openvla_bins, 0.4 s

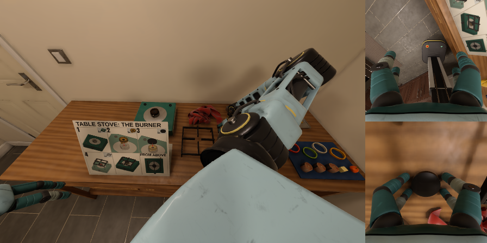R 279 76 793, 0 65 76, -100 -4 3, 60, tips 19 -39 131, 19 37 131, -19 38 131, -19 -39 131. L -352 216 280, 0 64 77, 62 -60 51, 112, tips 19 66 131, 19 -66 131, -19 -66 131, -19 66 131. Base. Head -52 50. Camera 671, 0 -64 -77

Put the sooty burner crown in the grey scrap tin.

128 122 121 128 128 128 145 128 128 128 128 128 128 128 128 128 128 129 128 128 128 128 128 128 128 255 128 128 128 128 128 128 128 128 128 128 128 128 128 128 128 128 128
